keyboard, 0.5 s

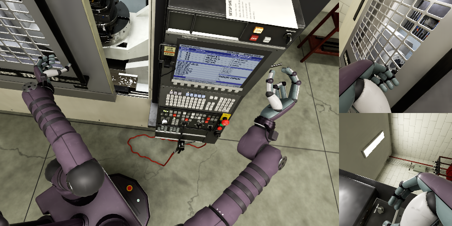R 388 495 370, -22 -51 83, 97 -7 21, 30, tips 15 19 140, 24 64 141, 6 64 141, -8 32 71, -22 31 63. L -406 768 568, 40 30 86, 91 0 -42, 70, tips 15 1 139, 21 -84 141, 4 -85 141, -12 -85 136, -27 -88 120. Camera 2081, 9 91 41, 100 -9 0

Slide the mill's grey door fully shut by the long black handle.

R> a1 r1 w1 x1 L> d11 f16 w63
